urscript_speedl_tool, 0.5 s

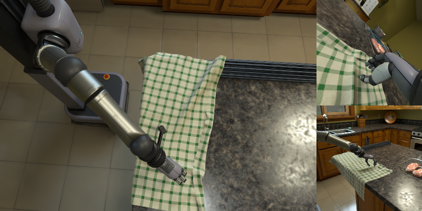R 63 808 34, 20 98 -10, 76 -22 -62, 28, tips 13 20 104, 18 59 105, 3 62 105, -10 61 102. Camera 1767, 0 95 33, 100 0 0

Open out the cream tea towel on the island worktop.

speedl(in_tool([0.005, 0.073, 0.017, -0.49, 0.04, -0.15]), a=5)
rq_move(162)
set_thumb([-0.001, -0.030, 0.008])
set_index([0.001, 0.017, 0.003])
set_middle([0.000, 0.006, 0.003])
set_ring([0.000, 0.000, 0.000])
